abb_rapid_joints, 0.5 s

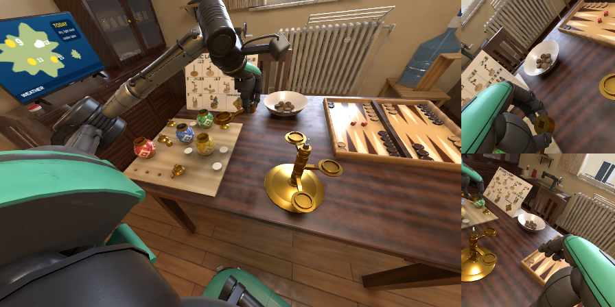R joints 83 64 -40 96 112 -80 -3, 512 -228 346, -10 37 -92, 73 66 19, 96, tips 15 -12 123, 21 106 124, 4 106 125, -13 107 122, -28 104 102. L joints 78 67 -47 123 61 -94 51, 506 260 245, 1 5 -100, -99 -10 -1, 19, tips 16 -27 124, 25 -63 126, 5 -61 125, -10 -43 56, -22 -42 51. Torso joints 189. Base. Head 35 37. Camera 154 51 476, 52 46 -72, 57 -81 -11
T_ROB_R: MoveAbsJ [83.0,64.4,-39.5,96.4,112.2,-80.1,-3.5], vmax, fine, tool0;
T_ROB_R: g_MoveTo 96.0;
T_ROB_R: Set_thumb [15.0,-12.0,123.1];
T_ROB_R: Set_index [21.1,105.6,124.2];
T_ROB_R: Set_middle [4.0,106.2,125.3];
T_ROB_R: Set_ring [-12.5,106.7,121.6];
T_ROB_R: Set_little [-28.1,104.4,102.2];
T_ROB_L: MoveAbsJ [78.1,66.5,-46.5,123.0,61.4,-93.6,50.8], vmax, fine, tool0;
T_ROB_L: g_MoveTo 19.5;
T_ROB_L: Set_thumb [16.0,-27.3,124.3];
T_ROB_L: Set_index [24.9,-62.9,125.8];
T_ROB_L: Set_middle [5.5,-60.6,125.1];
T_ROB_L: Set_ring [-9.9,-43.0,56.2];
T_ROB_L: Set_little [-21.7,-41.6,51.0];
Set_torso [189.2];
Set_base [0.0,0.0,0.0];
Set_head [35.5,37.1];

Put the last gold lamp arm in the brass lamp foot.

T_ROB_R: MoveAbsJ [82.9,64.4,-39.5,96.4,112.3,-80.1,-3.5], vmax, fine, tool0;
T_ROB_R: Set_thumb [14.9,-11.9,123.1];
T_ROB_L: MoveAbsJ [85.1,49.4,-51.6,124.7,61.1,-99.7,51.9], vmax, fine, tool0;
T_ROB_L: g_MoveTo 5.0;
T_ROB_L: Set_thumb [20.4,-60.1,110.5];
T_ROB_L: Set_index [20.5,-42.6,117.9];
T_ROB_L: Set_middle [5.1,-48.0,119.0];
T_ROB_L: Set_ring [-10.0,-43.2,56.1];
T_ROB_L: Set_little [-21.3,-41.4,51.2];
Set_base [0.0,-0.1,0.0];
